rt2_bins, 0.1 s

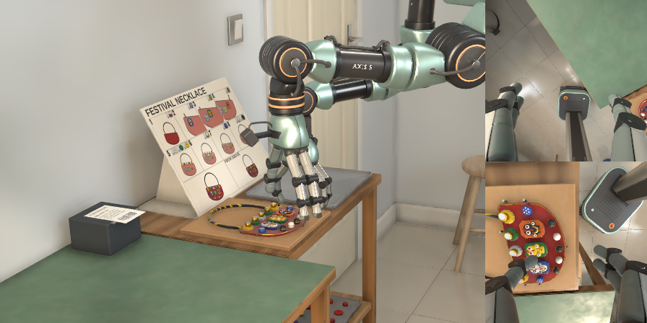R 386 -255 76, -2 2 -100, -62 78 3, 84, tips 0 -52 144, 12 49 146, -12 49 146. L 614 135 243, 0 0 -100, 0 -100 0, 126, tips 0 75 145, 12 -74 147, -12 -74 147. Base. Camera 1195 1283 699, -38 -88 -29, -91 41 -4

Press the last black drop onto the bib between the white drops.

0 127 126 146 128 128 128 1 128 125 129 128 130 128 128 130 129 128 128 128 128 128 128 0 128 128 128 128 128 128 128 128 128 128 128 128
